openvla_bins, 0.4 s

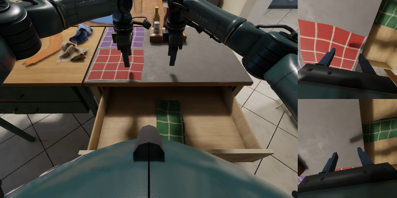R 96 -177 583, 0 62 79, 0 79 -62, 61. L -90 -175 585, -1 61 79, -1 79 -61, 72. Base. Head 0 52. Camera 1179, 0 -62 -79

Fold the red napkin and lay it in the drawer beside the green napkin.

128 128 128 128 128 128 141 128 128 128 128 128 128 168 128 178 128 128 128
